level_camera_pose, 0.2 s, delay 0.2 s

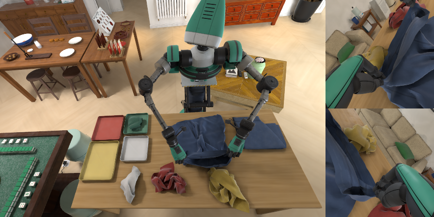R 27 1005 361, 3 100 -6, 52 -6 -85, 0, tips 15 44 121, 22 48 125, 3 45 125, -13 47 122, -28 49 109. L 335 1007 398, -3 100 -4, 58 5 81, 0, tips 13 -50 123, 22 -55 127, 3 -59 124, -12 -50 118, -26 -53 107. Base. Camera 1108, -7 79 61, 100 9 0
R507751340503600494552494415000t500500500i500500500m500500500r500500500l500500500 L584752350497600496558505581000t500500500i500500500m500500500r500500500l500500500 B500500500

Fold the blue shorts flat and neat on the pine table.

R499753343503600495556494417000t504525487i497481491m502492495 L584753348497600496558505581000t507470482i497525489m501512494
